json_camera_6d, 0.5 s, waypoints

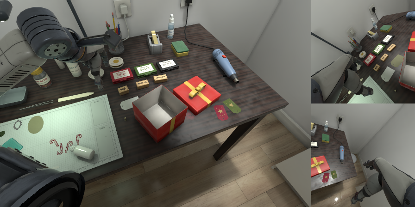R 352 -139 270, 0 60 80, 40 -73 55, 96, tips 15 -12 123, 21 106 124, 4 106 125, -13 107 122, -28 104 102. L -158 -90 480, 4 56 83, 1 83 -56, 54, tips 15 0 125, 15 -94 126, 6 -44 74, -10 -40 66, -21 -39 59. Camera 513, 0 -60 -80
{"right": {"position": [0.352, -0.139, 0.270], "rotation": [-0.915, -0.323, 0.241, 0.403, -0.732, 0.549], "gripper": 0.096, "thumb": [0.015, -0.012, 0.123], "index": [0.021, 0.106, 0.124], "middle": [0.004, 0.106, 0.125], "ring": [-0.013, 0.107, 0.122], "little": [-0.028, 0.104, 0.102]}, "left": {"position": [-0.158, -0.090, 0.480], "rotation": [0.999, -0.027, -0.029, 0.006, 0.826, -0.564], "gripper": 0.054, "thumb": [0.015, 0.000, 0.125], "index": [0.015, -0.094, 0.126], "middle": [0.006, -0.044, 0.074], "ring": [-0.010, -0.040, 0.066], "little": [-0.021, -0.039, 0.059]}}

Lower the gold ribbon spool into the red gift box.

{"right": {"position": [0.352, -0.139, 0.270], "rotation": [-0.915, -0.323, 0.244, 0.404, -0.731, 0.550], "gripper": 0.096, "thumb": [0.015, -0.012, 0.123], "index": [0.021, 0.106, 0.124], "middle": [0.004, 0.106, 0.125], "ring": [-0.013, 0.107, 0.122], "little": [-0.028, 0.104, 0.102]}, "left": {"position": [-0.150, -0.111, 0.558], "rotation": [0.965, -0.249, 0.085, 0.256, 0.810, -0.528], "gripper": 0.058, "thumb": [0.015, 0.003, 0.124], "index": [0.016, -0.097, 0.125], "middle": [0.007, -0.044, 0.074], "ring": [-0.010, -0.040, 0.066], "little": [-0.021, -0.039, 0.059]}}
